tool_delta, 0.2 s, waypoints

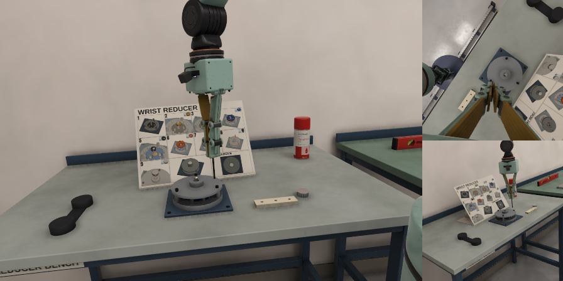R -8 200 689, 0 100 0, -53 0 85, 4. Base. Camera 367, -2 25 97, 100 6 0

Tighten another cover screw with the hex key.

R500507498500500464496 B500500500
